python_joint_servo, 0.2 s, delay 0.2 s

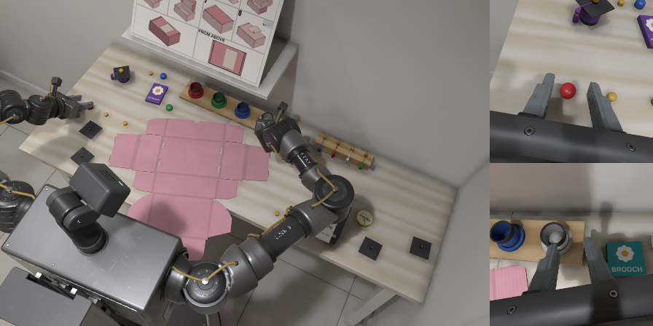R joints 91 37 -95 96 -51 -32 -52, 705 -210 867, 70 14 -70, 19 -98 0, 32. L joints 70 81 -85 117 -28 -26 -80, 555 448 829, 76 -12 -64, -16 -99 0, 43. Torso joints 608. Camera -146 -412 2138, 46 16 -87, 38 -93 3
right.servo_j([1.583, 0.637, -1.655, 1.676, -0.895, -0.564, -0.901])
right.gripper.move(0.032)
left.servo_j([1.227, 1.409, -1.489, 2.051, -0.496, -0.459, -1.398])
left.gripper.move(0.043)
torso.move(0.608)

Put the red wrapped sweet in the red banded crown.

right.servo_j([1.589, 0.830, -1.639, 1.852, -0.955, -0.632, -0.806])
left.servo_j([1.203, 1.384, -1.498, 2.018, -0.457, -0.462, -1.424])
